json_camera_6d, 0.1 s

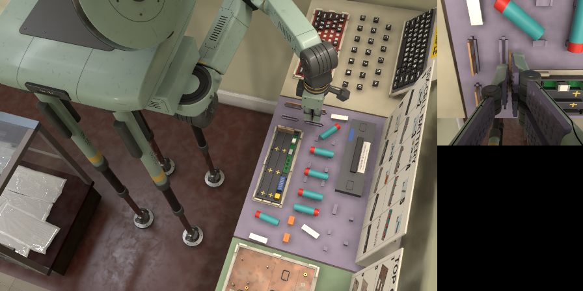R 263 -85 1281, 13 47 87, -32 85 -41, 2. Camera 1991, -12 -47 -87
{"arm": {"position": [0.263, -0.085, 1.281], "rotation": [0.938, 0.231, -0.259, -0.324, 0.851, -0.413], "gripper": 0.002}}

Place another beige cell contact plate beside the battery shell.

{"arm": {"position": [0.229, -0.059, 1.264], "rotation": [0.938, 0.233, -0.258, -0.325, 0.851, -0.412], "gripper": 0.000}}
